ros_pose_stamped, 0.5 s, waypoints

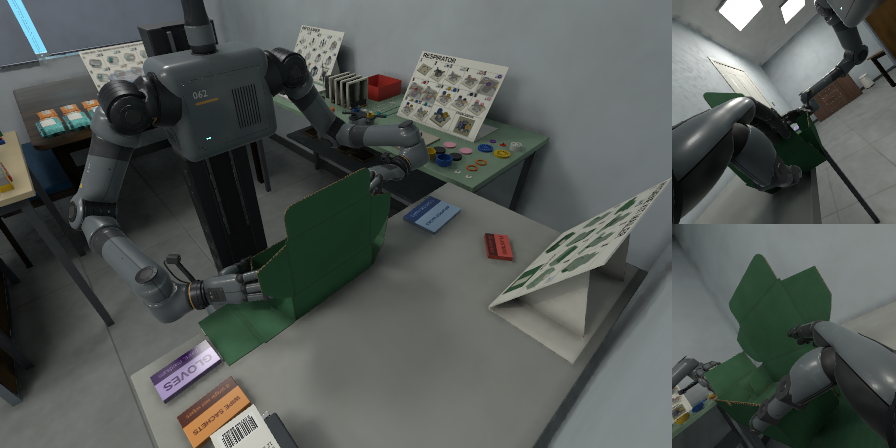R 452 -138 884, -11 98 -16, 92 16 35, 96, tips 24 -14 121, 31 124 114, 6 129 119, -21 137 106. L 425 199 895, 3 -67 -74, -4 74 -67, 43, tips 17 -17 123, 26 -76 125, 6 -77 125, -15 -77 121. Base. Camera 1012 -361 1458, -62 48 -62, 64 77 -4
right_pose: {position: {x: 0.4520, y: -0.1375, z: 0.8841}, orientation: {x: -0.398, y: -0.649, z: -0.512, w: 0.397}}
right_gripper: {position: 0.0960}
right_thumb: {thumb_x: 0.0240, thumb_y: -0.0140, thumb_z: 0.1215}
right_index: {index_x: 0.0310, index_y: 0.1240, index_z: 0.1142}
right_middle: {middle_x: 0.0056, middle_y: 0.1290, middle_z: 0.1191}
right_ring: {ring_x: -0.0210, ring_y: 0.1365, ring_z: 0.1059}
left_pose: {position: {x: 0.4249, y: 0.1993, z: 0.8953}, orientation: {x: -0.023, y: 0.933, z: -0.359, w: 0.008}}
left_gripper: {position: 0.0426}
left_thumb: {thumb_x: 0.0171, thumb_y: -0.0171, thumb_z: 0.1235}
left_index: {index_x: 0.0262, index_y: -0.0758, index_z: 0.1245}
left_middle: {middle_x: 0.0056, middle_y: -0.0766, middle_z: 0.1245}
left_ring: {ring_x: -0.0153, ring_y: -0.0771, ring_z: 0.1212}
base: {forward: 0.0000, left: 0.0000, turn_left: 0.000}

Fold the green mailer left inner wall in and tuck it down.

right_pose: {position: {x: 0.4529, y: -0.1380, z: 0.8792}, orientation: {x: -0.407, y: -0.642, z: -0.506, w: 0.408}}
right_thumb: {thumb_x: 0.0287, thumb_y: -0.0170, thumb_z: 0.1199}
right_index: {index_x: 0.0309, index_y: 0.1252, index_z: 0.1137}
right_ring: {ring_x: -0.0209, ring_y: 0.1371, ring_z: 0.1061}
left_pose: {position: {x: 0.4260, y: 0.1990, z: 0.8947}, orientation: {x: -0.023, y: 0.933, z: -0.359, w: 0.008}}
left_gripper: {position: 0.0430}
left_thumb: {thumb_x: 0.0164, thumb_y: -0.0166, thumb_z: 0.1233}
left_index: {index_x: 0.0261, index_y: -0.0760, index_z: 0.1245}
left_middle: {middle_x: 0.0056, middle_y: -0.0768, middle_z: 0.1251}
left_ring: {ring_x: -0.0154, ring_y: -0.0770, ring_z: 0.1212}
